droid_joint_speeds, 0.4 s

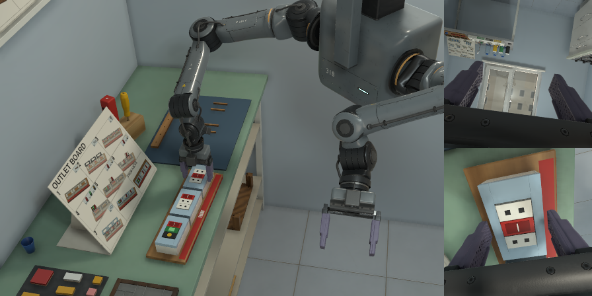R joints 69 56 -97 96 -68 -14 90, 436 -335 67, 0 0 -100, -62 78 0, 79. L joints 143 47 -147 129 -81 -39 -156, 511 431 420, 66 56 -50, -64 77 0, 94. Torso joints 602. Base. Camera 1185 1031 1403, -42 -66 -62, -82 57 -7

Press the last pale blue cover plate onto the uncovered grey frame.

[0.05, 0.04, 0.04, 0.08, -0.09, 0.02, 0.05, 0.16, 0.00, 0.00, 0.00, 0.00, 0.00, 0.00, 0.00, 0.00, 0.001, 0.000, 0.000, 0.000]
